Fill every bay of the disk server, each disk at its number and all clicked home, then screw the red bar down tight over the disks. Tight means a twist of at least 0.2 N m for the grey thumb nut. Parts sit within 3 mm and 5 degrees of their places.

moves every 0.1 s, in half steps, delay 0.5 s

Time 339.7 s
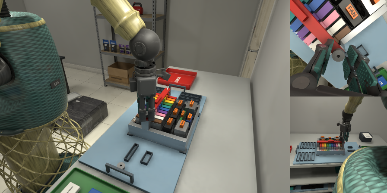C531 R500590374501600501514501401033e417450401

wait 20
Re499498486
Re496494460
Re494492444
Re493492440
Re493494440
Re495496437
Re495498437
Re496500450
hold
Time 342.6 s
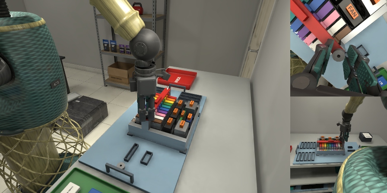C531 R500590374501600501514501401033e416449394

hold
hold
R500500500500484500500
R500500500500458500500
R500500500500444500500
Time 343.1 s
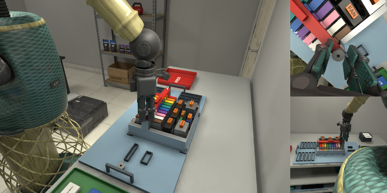C531 R500590374501600501514501401033e414448378

R500500500500440500500
R499500502500440500500
R500498500500440500500
R500498500502440500500
R500500500502440500500
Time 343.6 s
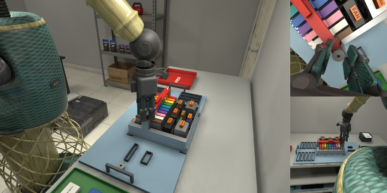C531 R500590374501600501534501406033e414448371

R500502500500440500500
R500500502500440500500
R500498502500440500500
R498500500500440500500
R498502500500440500500
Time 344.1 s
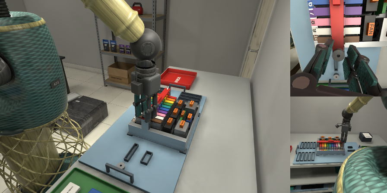C531 R500590374500600502576501436033e413450360

R500500502500440500500
R500498500500442502500
R500500500500440502500
R500502500500440500500
R500500500500440500500
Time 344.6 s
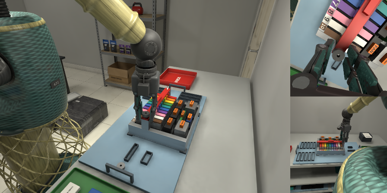C531 R500590374499600501600501495033e413455345

R499500502500440500500
R500500500500440500500
R500500500500440500500
R500500500502440500500
R500500502502440500500
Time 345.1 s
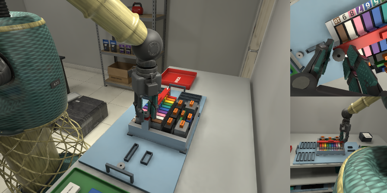C531 R500590374498600501589501545033e414459335

R500500502500440500500
R500500502500442500500
R499500502500440500500
R498500500500440500500
R500500500500456500500
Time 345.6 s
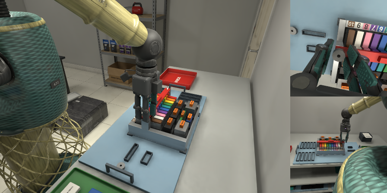C531 R500590374498600500550501587033e414466325

R500500500
hold
R500500500500500500500
hold
R500500502
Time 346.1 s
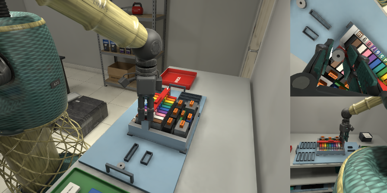C531 R500590374498600499494501600033e415472317

R500500502
hold
hold
R500500500500500500468
R499500502
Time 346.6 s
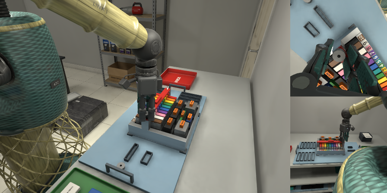C531 R500590374499600499486500599033e415473315

hold
R500500500
hold
hold
hold
